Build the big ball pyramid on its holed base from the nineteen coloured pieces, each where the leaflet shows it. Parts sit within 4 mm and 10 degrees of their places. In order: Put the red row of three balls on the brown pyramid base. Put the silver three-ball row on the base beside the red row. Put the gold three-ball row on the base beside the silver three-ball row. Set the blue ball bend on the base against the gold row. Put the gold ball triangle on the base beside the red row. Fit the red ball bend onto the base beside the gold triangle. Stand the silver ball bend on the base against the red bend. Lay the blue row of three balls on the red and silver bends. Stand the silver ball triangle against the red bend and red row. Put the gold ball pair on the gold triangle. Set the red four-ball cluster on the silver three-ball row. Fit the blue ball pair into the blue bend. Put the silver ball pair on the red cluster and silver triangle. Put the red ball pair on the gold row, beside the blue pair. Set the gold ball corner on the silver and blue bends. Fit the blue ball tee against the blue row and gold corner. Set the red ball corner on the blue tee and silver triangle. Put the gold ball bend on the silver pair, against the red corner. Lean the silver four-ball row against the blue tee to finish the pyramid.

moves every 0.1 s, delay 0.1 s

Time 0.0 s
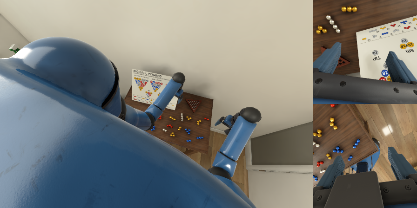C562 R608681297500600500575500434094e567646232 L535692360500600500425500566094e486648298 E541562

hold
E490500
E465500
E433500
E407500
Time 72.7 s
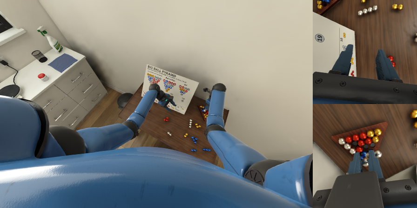C562 R605709347509599489421500439017e572640278 L533700343560576475439522424049e465644285 E509562

R502513499
R500506499
hold
hold
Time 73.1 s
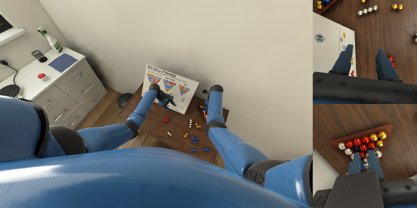C562 R607714347511598486420501440017e573637282 L533700343560576475439522424049e465644285 E509562

hold
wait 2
R501504499
R501507499499499500500
R501507500
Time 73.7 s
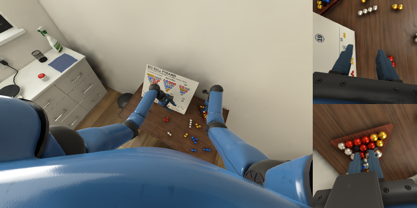C562 R607715347511598486420500440017e574637283 L533700343560576475439522424049e465644285 E509562

R500505500
R500503499
R500501500500500500514
R500500500500500500506
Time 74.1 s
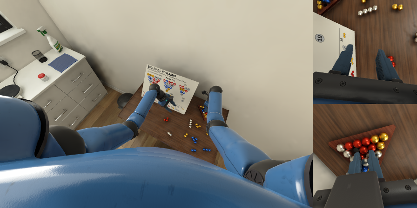C562 R607717347511598486421500439017e574636284 L533700343560576475439522424049e465644285 E509562

hold
hold
hold
hold
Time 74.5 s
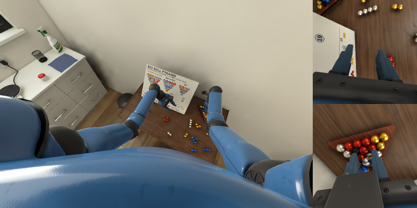C562 R607717347511598486421500439031e574636284 L533700343560576475439522424049e465644285 E509562

hold
hold
R499493500
R500484499500498501540
R506476492498489504540
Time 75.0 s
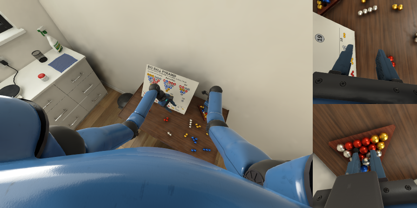C562 R607716347511598486421500439023e574636283 L533700343560576475439522424049e465644285 E509562

R511473482496479506540
R508479471495471507540
R502489461494466509534
R493497457493465509500
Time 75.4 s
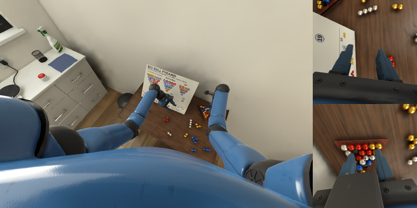C562 R610706340508598484442491419049e574640276 L533700343560576475439522424049e465644285 E509562

R485502456493466507500
R480507455493466507500
R478511456493466508500
R479513457493466509500
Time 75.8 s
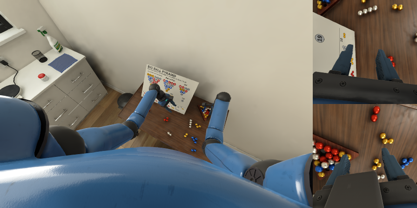C562 R604706321506597478492478403068e568648261 L533700343560576475439522424049e465644285 E509562

R480513459493465511500
R483512460494465512500
R486511461495464514500
R489509461495464515500
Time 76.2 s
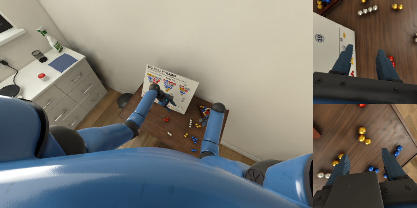C562 R595712300504596471553474420068e560652243 L533700343560576475439522424049e465644285 E509562

R492506461495464516500
R496504461495466517500
R500503462495469516500
R502503467495475513500
